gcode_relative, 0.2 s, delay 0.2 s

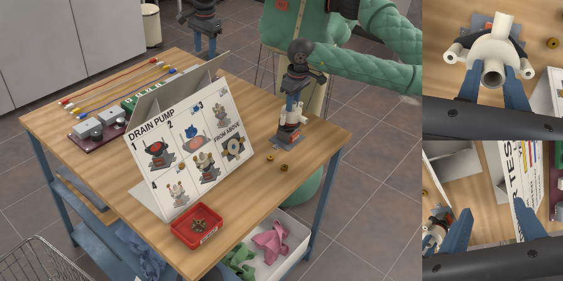R 734 -38 331, 0 0 -100, -18 -98 0, 55. L 615 248 154, 0 0 -100, 99 -16 0, 27. Base. Camera 1681 645 948, -62 -43 -65, -57 82 0

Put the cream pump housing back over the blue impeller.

T2 G91 G1 X-0.3 Y0.0 Z-4.5 A0.0 B0.0 C0.0 S0.4
